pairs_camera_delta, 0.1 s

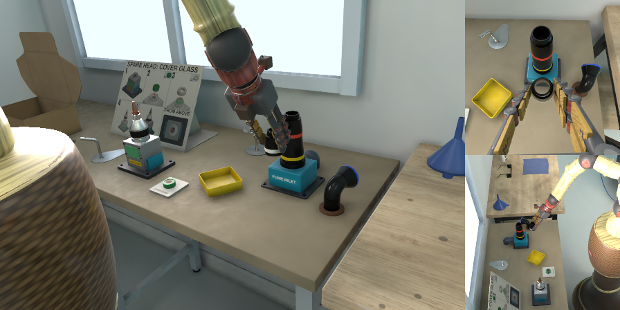R 93 -39 856, 36 54 76, 84 16 -52, 44. Base. Camera 515, -8 -90 -43

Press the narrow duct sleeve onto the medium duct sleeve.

position x=+2 y=-53 z=-14 rotation rx=-0.2 ry=-1.1 rz=-0.6 grip=-16 | base forward=+0 left=+0 turn_left=+0.0
